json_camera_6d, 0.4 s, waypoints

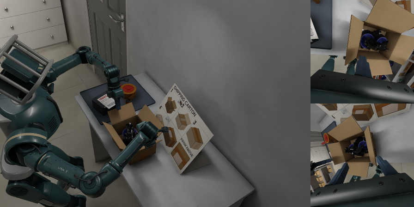R -58 163 1365, -16 25 95, 43 89 -16, 84. L -199 21 1549, 10 87 49, 53 37 -77, 0. Base. Camera 1327, 5 -72 -70
{"right": {"position": [-0.058, 0.163, 1.365], "rotation": [0.887, -0.388, 0.251, 0.434, 0.886, -0.164], "gripper": 0.084}, "left": {"position": [-0.199, 0.021, 1.549], "rotation": [0.844, -0.336, 0.418, 0.526, 0.367, -0.767], "gripper": 0.000}, "base": [0.000, 0.000, 0.000]}

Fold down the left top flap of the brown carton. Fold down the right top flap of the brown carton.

{"right": {"position": [-0.058, 0.165, 1.366], "rotation": [0.887, -0.387, 0.251, 0.434, 0.886, -0.165], "gripper": 0.084}, "left": {"position": [-0.235, -0.021, 1.587], "rotation": [0.844, -0.338, 0.416, 0.491, 0.178, -0.853], "gripper": 0.000}, "base": [0.000, 0.000, 0.000]}
